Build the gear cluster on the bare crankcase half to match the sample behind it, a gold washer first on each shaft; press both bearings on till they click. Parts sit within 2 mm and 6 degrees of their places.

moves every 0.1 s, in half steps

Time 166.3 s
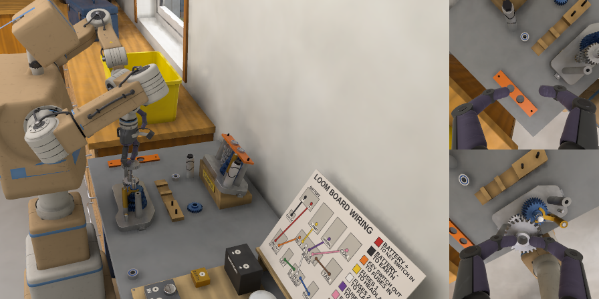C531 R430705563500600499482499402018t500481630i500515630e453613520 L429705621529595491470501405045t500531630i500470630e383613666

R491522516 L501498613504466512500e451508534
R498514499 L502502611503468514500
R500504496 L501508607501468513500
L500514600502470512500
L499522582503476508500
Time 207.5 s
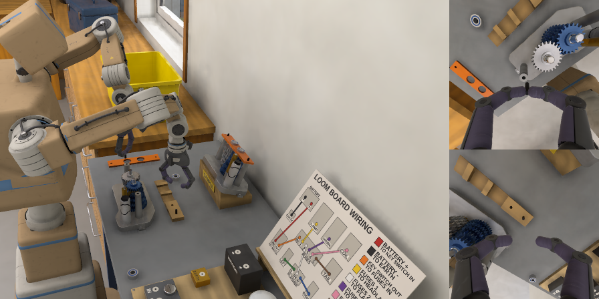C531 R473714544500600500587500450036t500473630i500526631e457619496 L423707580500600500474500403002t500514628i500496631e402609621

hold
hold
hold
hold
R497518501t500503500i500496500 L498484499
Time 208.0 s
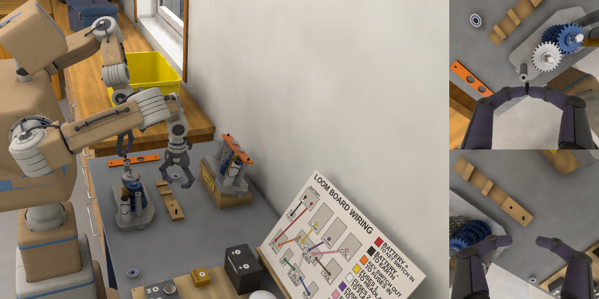C531 R473714544500600501587500450036t500474630i500526631e457619496 L423707580500600500474500403002t500514628i500496631e402609621

R497540503t500505500i500495500 L498472499
R497566503i500495500 L497468501
R499582502500502500500t500503500i500495500 L497478503
R497582501t500502500 L498508504
R498570499t500502500 L500536504
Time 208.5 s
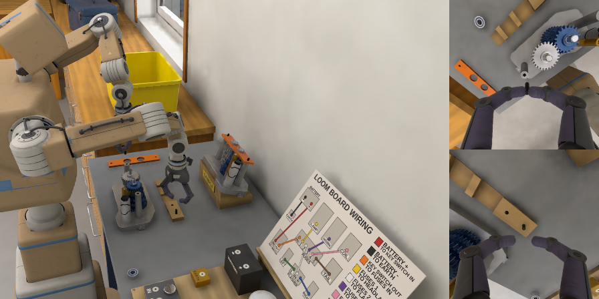C531 R473732545499600500586500449023t500479630i500519631e458631500 L423704581500600500474500404002t500514628i500496631e401606622

R498548499t500499500 L499542502
R497530497t500502499i500494498 L497532501
R496510498t500502500i500499500 L496516498
R496502498t500503499i500496498
Rt500501500i500502501
hold
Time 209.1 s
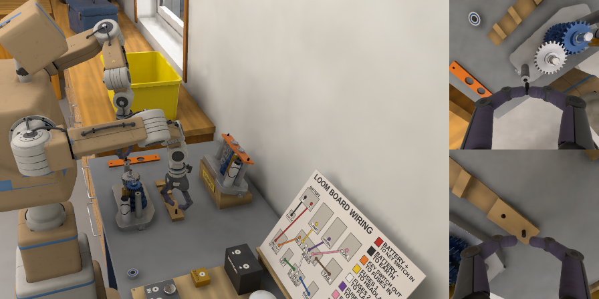C531 R473738545500600500586500449018t500482630i500516630e457636502 L423710581500600500474500403002t500514628i500496631e403612622

hold
hold
R498496499i500501500
R497496501
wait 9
R497510497t500505500i500495500 L497508501502500501500
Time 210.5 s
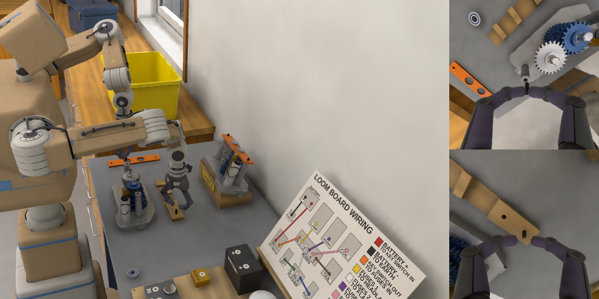C531 R473738545500600500586500449020t500482630i500518631e457636502 L423710581500600500474500403002t500514628i500496631e403612622

R496522494498498499500 L497518503504500502500
R498524495i500495500 L497520501
R499518497t500503500i500495500 L500514500
R496510498t500503500i500495500 L498510499
Ri500495500 L496506498
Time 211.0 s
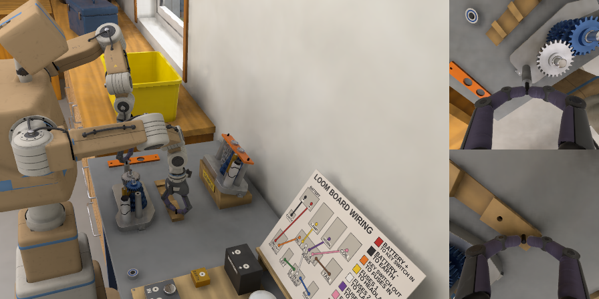C531 R473743545500600499587500450008t500487630i500512631e457640503 L423715582499600502474501404002t500514628i500496631e405615621

Rt500503500i500495500
Rt500503497i500493495
Rt500508494i500485490
Rt500513491i500480484
Rt500512492i500481486
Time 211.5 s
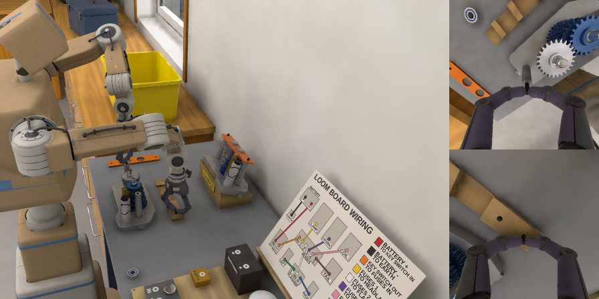C531 R473744545500600499587500450003t500489629i500509630e457640503 L423715582499600502474501404002t500514628i500495631e405615621

Rt500513492i500479486
hold
hold
Ri500479485
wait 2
L498502499
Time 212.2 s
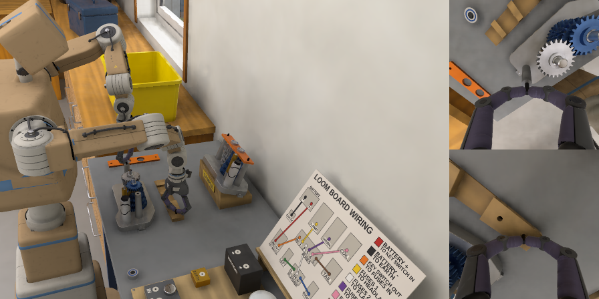C531 R473744545500600499587500450002t500490629i500509630e457640503 L423715582499600502474501404002t500514628i500495631e405615621

L496508498
L496510498
L496508498
hold
hold
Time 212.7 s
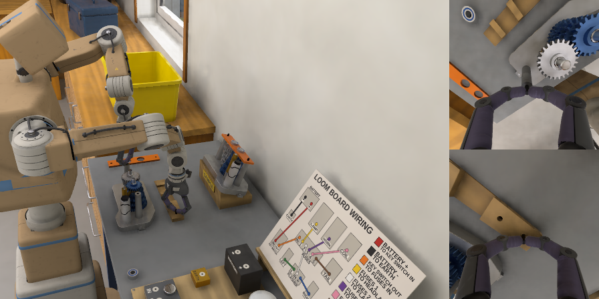C531 R473744545500600499587500450002t500490629i500509630e457640503 L423717581499600502474501403002t500514628i500495631e405616621

hold
R498484499 L496498498t500495498i500513492
R496470498 L496496498t500500501i500501500
R493446497 Lt500502500i500498500
R485428494500502500500 L498492499t500504500i500496500
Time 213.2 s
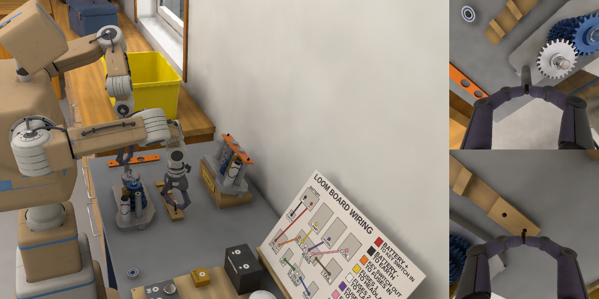C531 R472738545500600500587500450002t500490629i500509630e457636502 L423717581499600502474501404005t500516629i500494632e405616621

R466414488500506500500 L497478503t500510500i500485499
R444410484500508500500 L497464512500496500500t500518502i500472498
R427414479499508502500 L495466539499484497500t500517506i500476501
R418424477499510502500 L492480568498474495500t500508502i500485501
R415432476499510502500 L491500589499468493500
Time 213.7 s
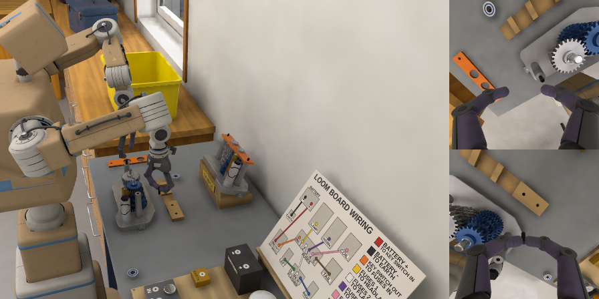C531 R459717541501600501583500445002t500490629i500509630e459620493 L422711589501600501483501401050t500535633i500468631e400613629

R414440478497510501500 L491518596499466491500e456512577
R420456478497510501500 L488534599499464491500e455524572
R435476480497508503500 L488542597501464492500
R460498488498506504500 L490552593501464492500e455554568
R481510492 L490560589501466492500e451568566
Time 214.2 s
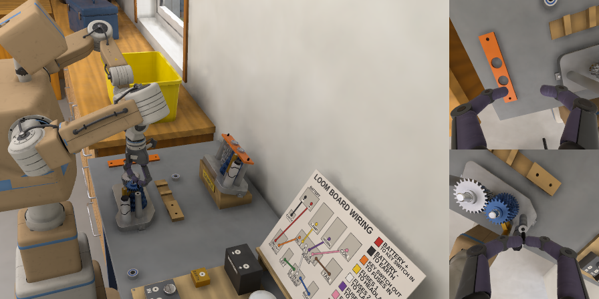C531 R441709536500600500579500439002t500490629i500509630e458614491 L420722616508600501518500402050t500533631i500467632e388620647

R493510497 L491570585502468490500e453576556
L491576576503472493500e458576544
L493576555503478493500e474568526
R498498495 L495570534504486495500e488558513
L498552514e498540504
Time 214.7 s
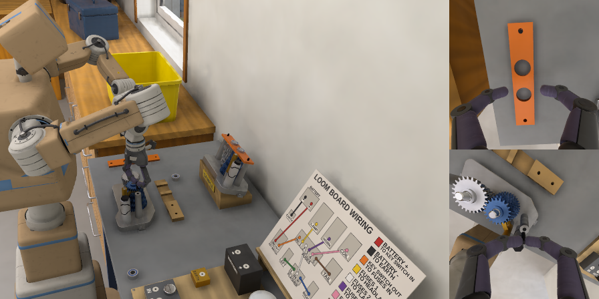C531 R441710536500600500579500439002t500490629i500509630e458615492 L418742632512599505537500407050t500533631i500467632e379637657

L498534504501498498500e503526497
L501514498
hold
hold
L497496497
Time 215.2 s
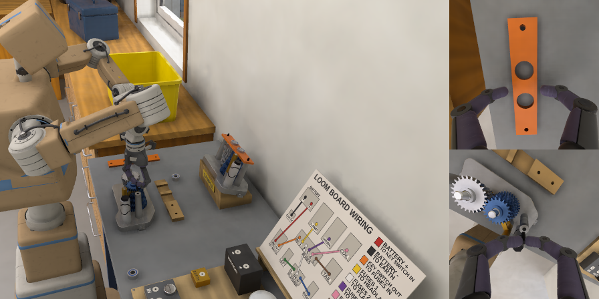C531 R441710536500600500579500439002t500490629i500509630e458615492 L419745632513599505537500407050t500533631i500467632e380641657

hold
hold
hold
R500498496 L500496496
hold
hold
R499498497
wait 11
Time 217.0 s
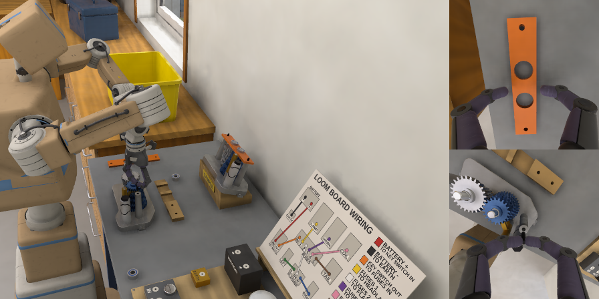C531 R441710536500600500579500439002t500490629i500509630e458615492 L419745632513599505537500407050t500533631i500467632e380640657

R499508497501500498500 L499508497
R499518497500500496500 L501518498
R499520497 L501522498
R499514497 L501514498e497520501
R499508497 L498506499
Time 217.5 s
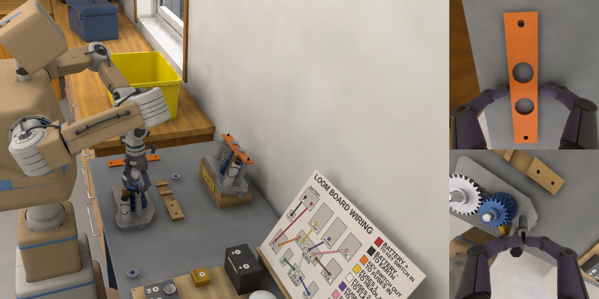C531 R441714536502600499579498439002t500490629i500509630e458618493 L419749632512599505537500407050t500533631i500467631e380644657

R497506497 L498502499i500500501
hold
Lt500500501
hold
hold
Rt500512493i500478484 Li500499502
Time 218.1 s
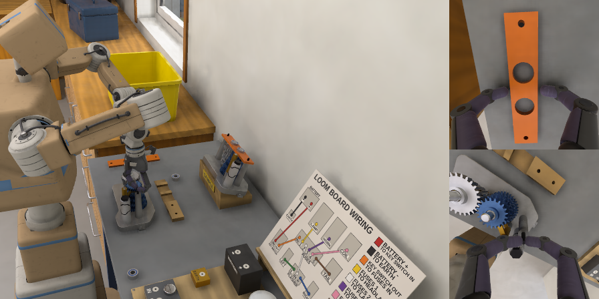C531 R441715536502600499579498439002t500490629i500509630e458618494 L419749632513599505537500407049t500533631i500467631e380644657

hold
hold
R499502497 Lt500495500i500505500
R499508497 Lt500495499
R499510497500498500500 Li500505499
